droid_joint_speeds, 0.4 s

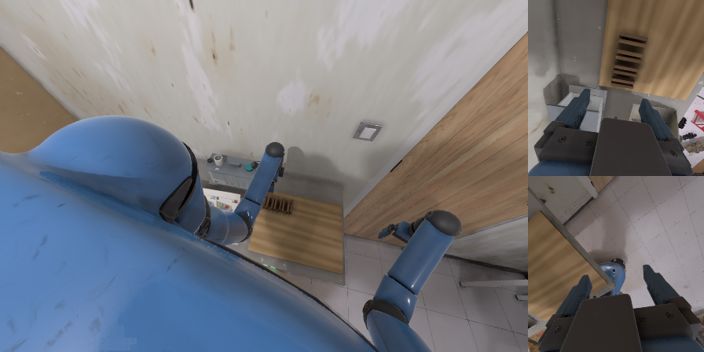R joints 4 20 92 0 -112 -4, 547 -251 216, 0 0 -100, 0 -100 0, 94. L joints 12 12 99 0 -112 -77, 492 305 197, 0 0 -100, -91 -42 0, 89. Torso joints 841. Base. Head 38 55. Camera 87 45 936, 45 35 -82, 62 -79 0

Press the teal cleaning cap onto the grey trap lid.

[0.00, 0.00, 0.00, 0.00, 0.00, 0.00, 0.00, -0.41, -0.13, 0.15, -0.01, -0.01, 0.41, 0.03, 0.000, 0.000, 0.000, 0.000, 0.00, 0.00]
